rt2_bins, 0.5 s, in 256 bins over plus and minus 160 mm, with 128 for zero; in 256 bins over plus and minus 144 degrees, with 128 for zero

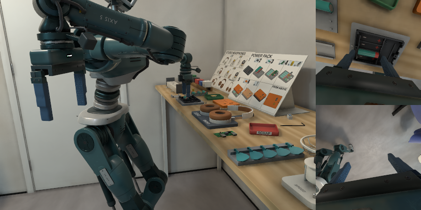R 164 -571 1075, 0 0 -100, 0 -100 0, 110. L 249 432 895, 0 0 -100, 44 -90 0, 76. Base. Camera 499 -1011 1200, -28 93 -24, 96 27 -4

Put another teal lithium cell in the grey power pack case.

0 128 128 128 128 128 128 0 133 175 142 128 128 128 79 128 128 128
